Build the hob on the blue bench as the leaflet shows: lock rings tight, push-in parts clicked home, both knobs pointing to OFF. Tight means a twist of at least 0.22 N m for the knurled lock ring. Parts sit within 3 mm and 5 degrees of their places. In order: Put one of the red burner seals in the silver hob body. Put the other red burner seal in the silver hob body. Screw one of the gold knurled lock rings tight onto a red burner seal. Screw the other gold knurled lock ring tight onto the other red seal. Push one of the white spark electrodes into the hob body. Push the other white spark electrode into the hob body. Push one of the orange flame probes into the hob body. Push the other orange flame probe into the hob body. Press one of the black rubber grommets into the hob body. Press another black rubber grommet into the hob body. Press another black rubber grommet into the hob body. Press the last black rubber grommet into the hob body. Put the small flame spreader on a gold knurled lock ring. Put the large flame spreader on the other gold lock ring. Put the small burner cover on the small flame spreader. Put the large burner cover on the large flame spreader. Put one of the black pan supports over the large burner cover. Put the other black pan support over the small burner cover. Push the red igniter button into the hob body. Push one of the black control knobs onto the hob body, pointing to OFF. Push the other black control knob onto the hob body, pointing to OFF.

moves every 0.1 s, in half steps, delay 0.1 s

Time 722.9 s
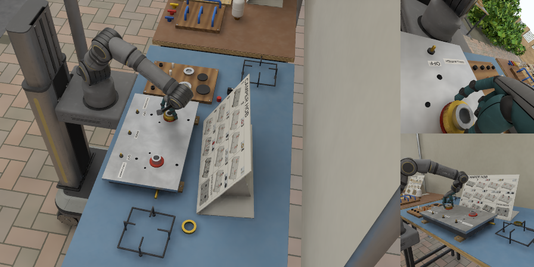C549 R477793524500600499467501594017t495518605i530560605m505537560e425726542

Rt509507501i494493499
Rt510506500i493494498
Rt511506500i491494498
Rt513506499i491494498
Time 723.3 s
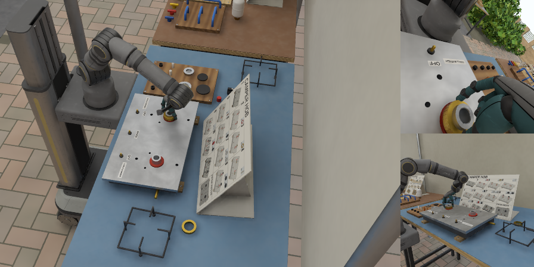C549 R477793524500600499466501594021t499516605i526562605m505537560e425726542

Rt513507499i490493499
Rt513508499i491492499
Rt512510499i492491499
Rt509511498
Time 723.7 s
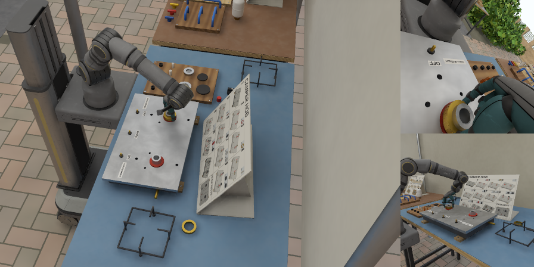C549 R477793524500600499466501594027t511512605i514566606m505537560e425726542

Rt504499500i496501500
Rt502496500i498504500
Rt500496500i500504500
Rt494498500i507503500
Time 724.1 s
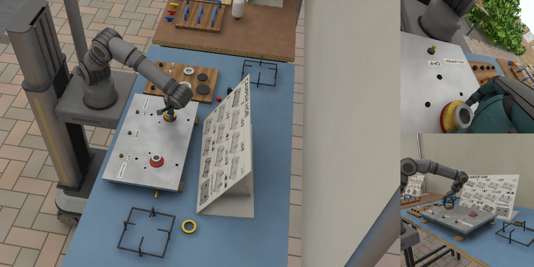C549 R477793524500600499466501594031t514509605i511569606m505537560e425726542

Rt486501500i515499500
Rt481506499i519495499
Rt484508499i515492500
Rt493509499i507492499
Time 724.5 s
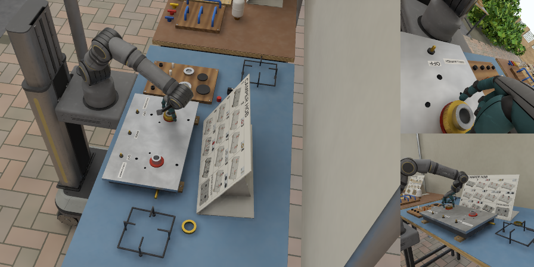C549 R477793524500600499466501594024t494514604i531564606m505537560e425726542

Rt501511500i498490499
Rt506512501i494489499
Rt508508501
Rt509507501i495493499
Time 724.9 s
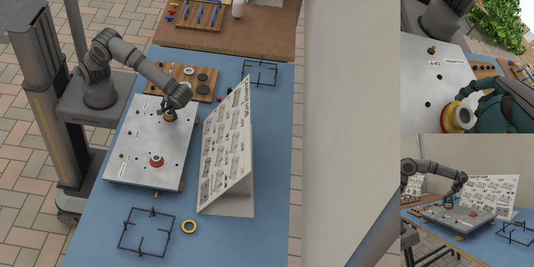C549 R477793524500600499466501594017t495518605i530560605m505537560e425726542

Rt510506500i494494498
Rt511506500i492495498
Rt512506499i491495498
Rt513507499i490494499
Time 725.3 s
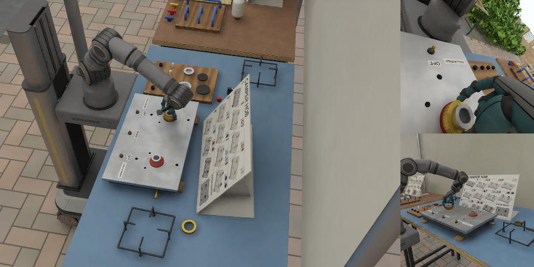C549 R477793524500600499466501594023t502515605i523564605m505537560e425726542

Rt513508499i491493499
Rt512509499i492492499
Rt510510499i494491499
Rt505500500i495501500
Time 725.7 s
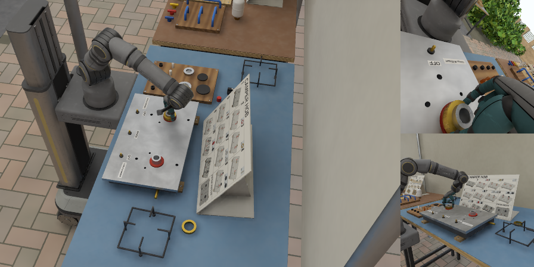C549 R477793524500600499466501594026t512512605i514566605m505537560e425726542

Rt503497499i497504500
Rt502496499i499505500
Rt497497500i504503500
Rt488499500i512500500
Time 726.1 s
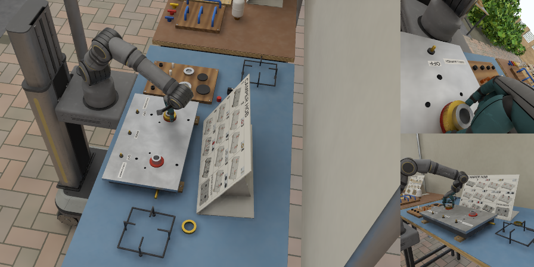C549 R477793524500600499466501594032t515509604i512570605m505537560e425726542

Rt481504500i518496500
Rt482507499i518493500
Rt489509499i510492499
Rt498510500i501491499
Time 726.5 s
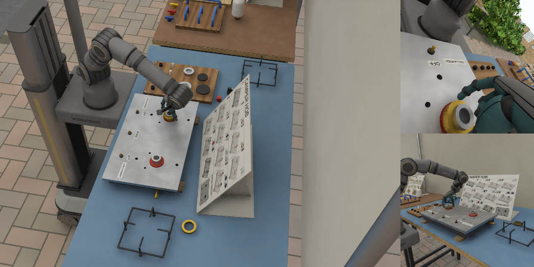C549 R477793524500600499466501594024t494514604i532564605m505537560e425726542

Rt505512501i495489499
Rt507511501i494490499
Rt509507501i495493499
Ri494493499
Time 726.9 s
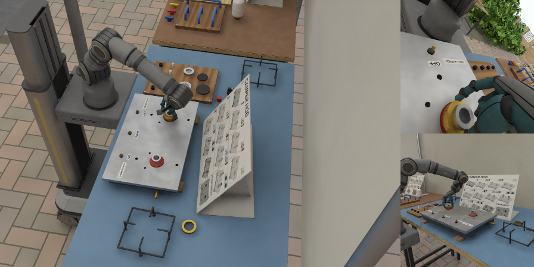C549 R477793524500600499467501594018t496518605i530560605m505537560e425726542

Rt511506500i493494499
Rt512506500i491495499
Rt513506499i490494498
Rt513507499i490493498
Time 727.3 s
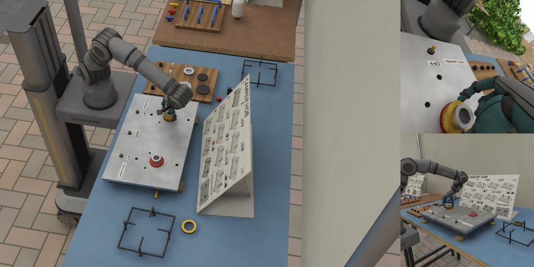C549 R477793524500600499466501594023t502514605i523564606m505537560e425726542

Rt513509498i491492498
Rt511510499i493491499
Rt509511498
Rt504499500i497502500
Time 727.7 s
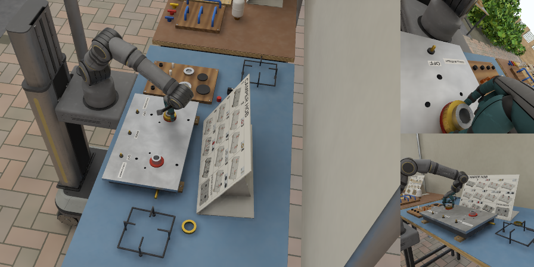C549 R477793524500600499466501594027t514512605i512566605m505537560e425726542

Rt502496500i498505500
Rt499496500i501505500
Rt491498500i508502500
Rt484502500i516498500
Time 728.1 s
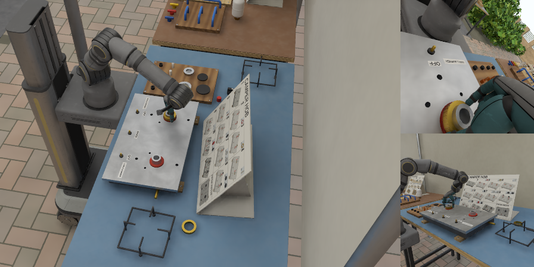C549 R477793524500600499466501594033t512508605i513571605m505537560e425726542

Rt481507499i519493500
Rt486509499i514492500
Rt495510500i505491500
Rt503511501i497490499
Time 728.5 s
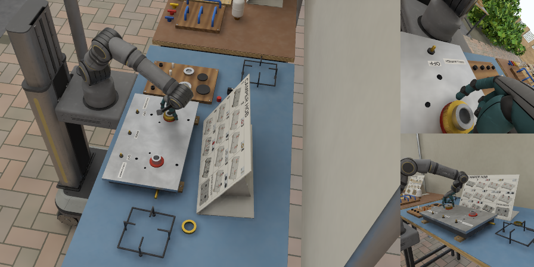C549 R477793524500600499466501594021t494516604i532562606m505537560e425726542

Rt507512501i494489499
Rt508508501i494492499
Rt509507501i494493499
Rt510506500i493494498
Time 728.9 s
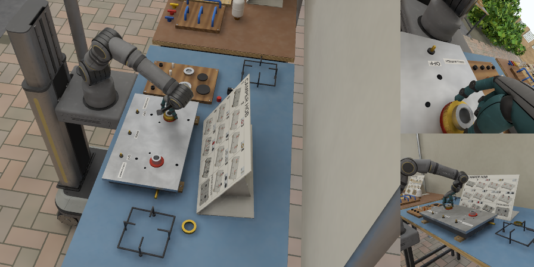C549 R477793524500600499466501594018t496518605i529560606m505537560e425726542

Rt511506500i492494498
Rt512506499i491494498
Rt513507499i490494498
Rt513508499i490493499
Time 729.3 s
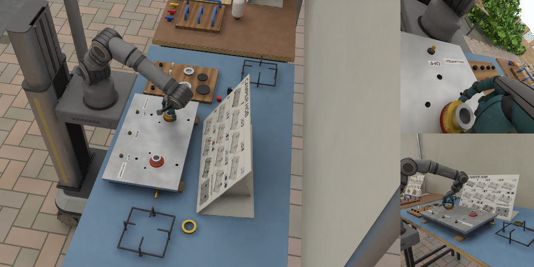C549 R477793524500600499466501594024t503514605i521564605m505537560e425726542

Rt513509499i492492499
R501500498500500500500
Rt507499500i496501500
Rt506496500i497504500
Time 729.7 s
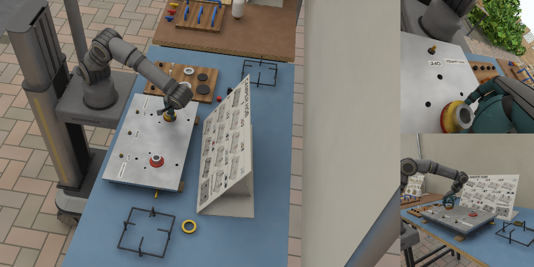C549 R477793524500600499466500594027t510512605i513566606m505537560e425726542

Rt504496500i498504500
Rt496497500i504503500
Rt487500500i513500500
Rt481505500i518495500
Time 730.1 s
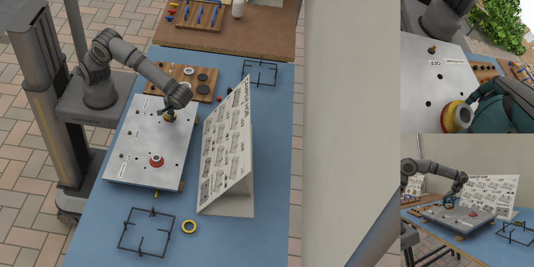C549 R477793524500600499466501594033t509508605i517570606m505537560e425726542

Rt483507499i517493500
Rt491509499i508492499
Rt501511500i500490499
Rt506512501i495488499
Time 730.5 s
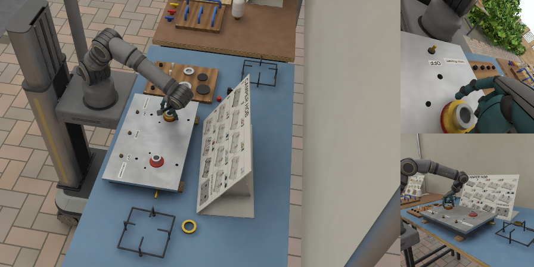C549 R477793524500600499466501594019t494517604i531561605m505537560e425726542

Rt508508501i494491499
Rt508507501
Rt509506500i493494498
Rt511505500i493494498
Rt513505499i491495498
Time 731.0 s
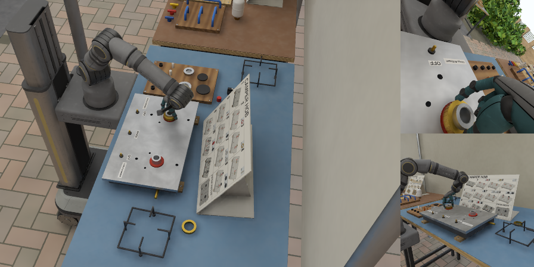C549 R477793524500600499466501594017t496519604i528561605m505537560e425726542

Rt515505500i490494499
Rt516505500i489494499
Rt516506500i490492499
Rt516508500i491491499
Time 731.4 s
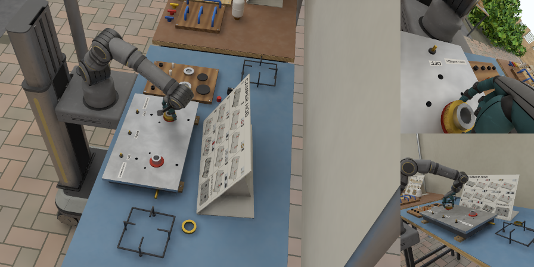C549 R477793524500600499465500594023t502515604i519565606m505537560e426726542

Rt512498501i494501500
Rt511495501i496503500
Rt510494500i498505499
Rt501496500i502503500
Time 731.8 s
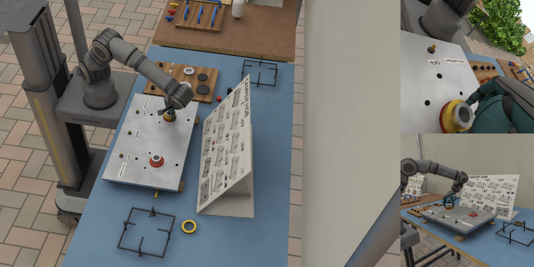C549 R477793524500600499466501594029t513511605i511568606m505537560e425726542

Rt491499500i510501500
Rt483503500i517497500
Rt481507499i519493500
Rt487508499i512492500
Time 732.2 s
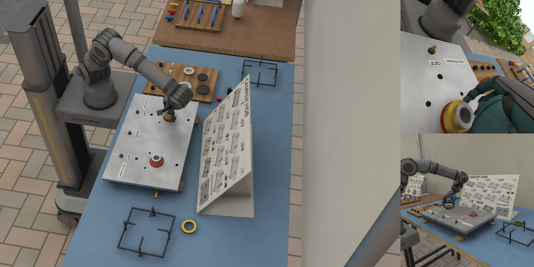C549 R477793524500600499466501594031t502509605i524569606m505537560e425726542

Rt497510500i503491500
Rt504512501i496489499
Rt507512500i494489498
Rt508507501i494492499
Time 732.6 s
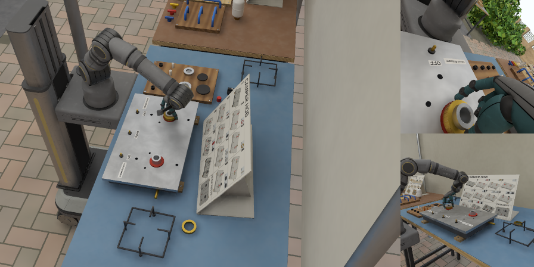C549 R477793524500600499466501594017t495518605i531560606m505537560e425726542

Rt509506500i494493498
Rt510505500i493494498
Rt512505500i492494498
Rt513505500i490495499
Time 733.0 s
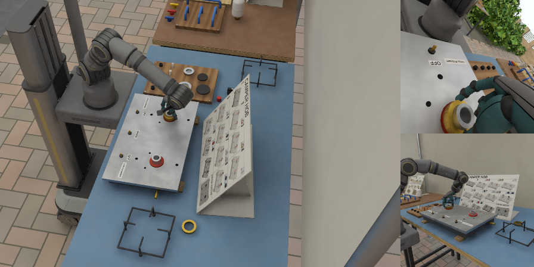C549 R477793524500600499466501594018t497518604i528561605m505537560e425726542

Rt515505500i489494499
Rt516506500i490493499
Rt516507499i490492498
Rt515509499
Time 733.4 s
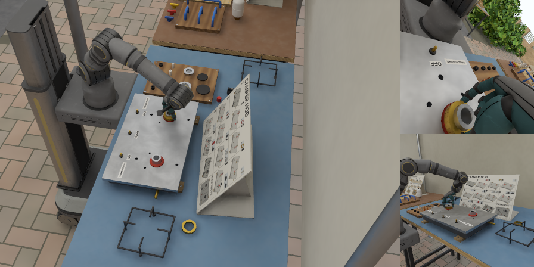C549 R477793524500600499465501594025t504514604i516566606m505537560e425726542

Rt510506499i496493499
R497498497t509500500i498500500
Rt509495501i498505500
Rt508495501i499505500
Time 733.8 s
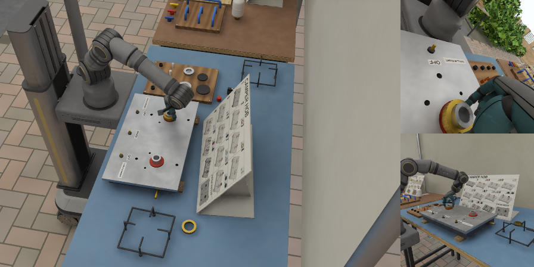C549 R477793524500600499466501594027t510512604i512567605m505537560e425726542

Ri500503500
Rt500498500i502502500
Rt498499500
Rt500501500i499500500
Rt499500500i500499500m500500501
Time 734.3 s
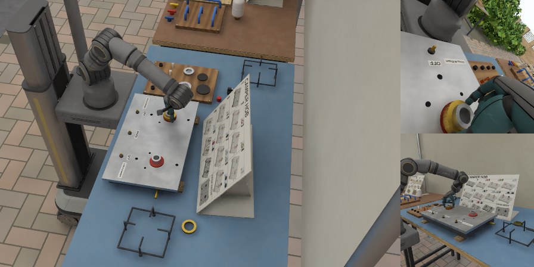C549 R477793524500600499466501594033t513508605i512571605m505537561e425726542

Ri501500500m500500502
Ri501500500
Rt500498500i501502500
R500500500t500498500i500502500
hold
hold
R500502500
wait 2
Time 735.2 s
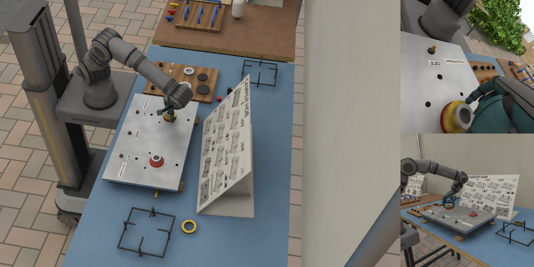C549 R477793524500600499466501594036t513506605i513572605m505537562e425726542

hold
R502502501
hold
R500502500
hold
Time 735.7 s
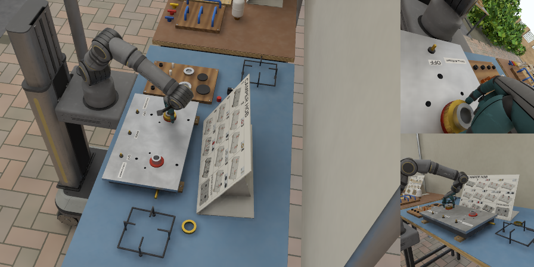C549 R477794525500600499466501594036t513506605i513573605m505537562e425726542

hold
R500502500
hold
R500502500
hold
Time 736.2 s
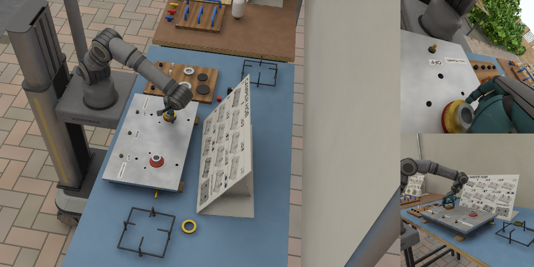C549 R477794525500600499466501594036t513506605i513573605m505537562e425726542

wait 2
R501496498
hold
R500494500
R500496500
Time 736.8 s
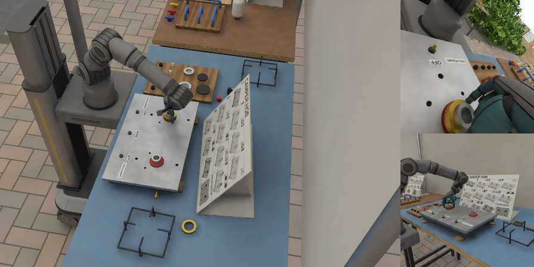C549 R477793524500600499466501594036t513506605i513573605m505537562e425726542

R500494500
hold
hold
hold
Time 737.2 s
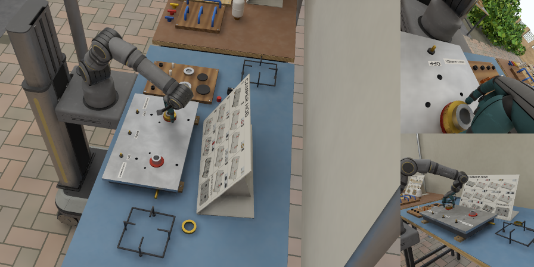C549 R477793524500600499466501594036t513506605i513572605m505537562e425726542

Rt500501500i500497500
Rt500504500i500495500
Ri500495500
Ri500495500
Rt500503500i500495500
Rt500503500i500495500
Rt500504500i500501500
Rt500502500i501497500
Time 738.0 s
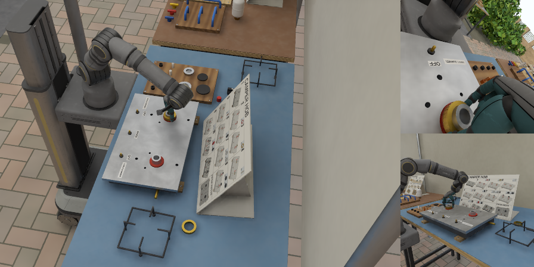C549 R477793524500600499466501594027t513511605i513565605m505537561e425726542

Rt500506499i501492499m500500498
Rt500511498i501487498m500500497
Ri501487498
Rt500513499i501486498m500500497
hold
Rm500500497
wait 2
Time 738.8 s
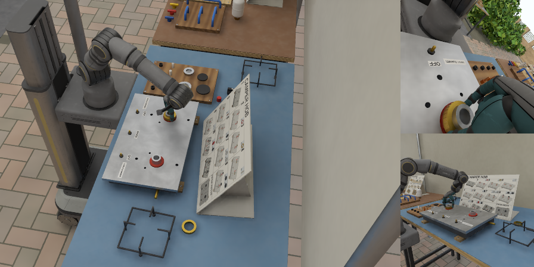C549 R477793524500600499466501594026t513512605i513565605m505537556e425726542

Rm500500498
hold
hold
Rm500500498
hold
hold
Rm500501499
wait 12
R501500498500506500500
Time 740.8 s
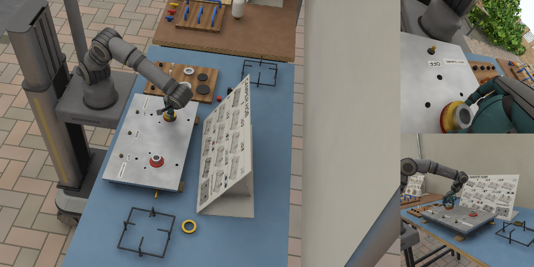C549 R477793524500600499466501594027t513512605i513565605m505538553e425726542

R501500498500516500500
R500500500500526500500
R500500500500532500500
R501500498500534500500t503512498
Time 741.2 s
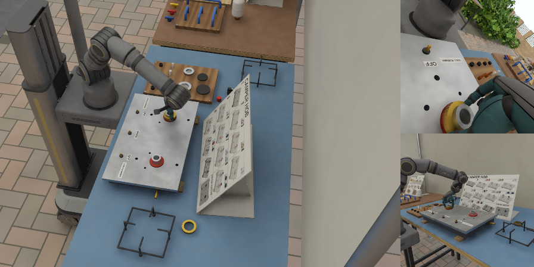C549 R477793524500600499479501598027t510512605i514565606m505538553e424725543

R503500500500534500500
R500500500500530500500t507513498
R500498500500524500500
R501500498500494500500t510513499
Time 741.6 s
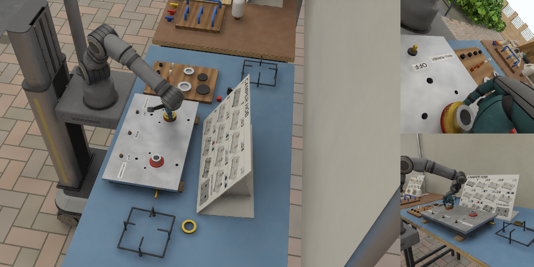C549 R476793525499600499497501600027t506512604i515564606m505538553e421723544

R503500500500486500500t512513499
hold
R501500498
hold
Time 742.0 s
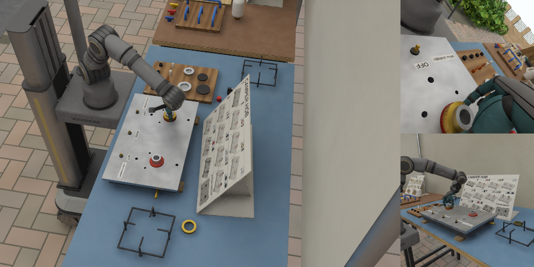C549 R477793525499600499490501599027t509511604i515564606m505538553e422724543

R500500500500500500500t506508500i499492499
Rt501501500i500499500
Rt500499500i500501500
Rt500499500i500502500
Rt501498500i500502500
Rt501498500i500502500
Rt500496500i500503500
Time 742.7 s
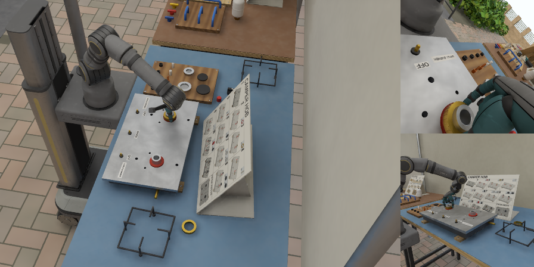C549 R476793525499600499490501599032t509508604i515567606m505538553e422724544

Rt501498500i500504500m500500501
Rt502500500i499503500m500499505
Rt503501500m500498506
Ri499501500m500499506
Ri499500500m500500505
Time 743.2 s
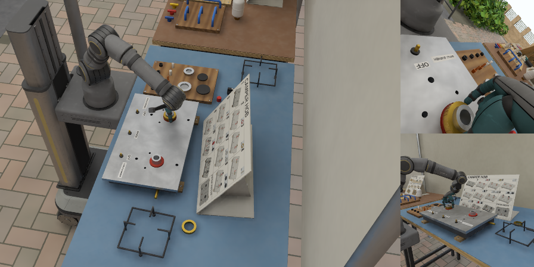C549 R476793525499600499490501599034t511507604i514571606m505536558e422724544

Rt501500500
hold
Rm500500501
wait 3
R501500498500498500500
hold
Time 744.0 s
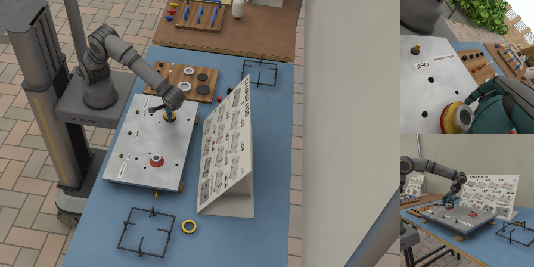C549 R476793525499600499490501599034t512507604i513571606m505536562e422724543

R501498498500496500500
hold
hold
hold
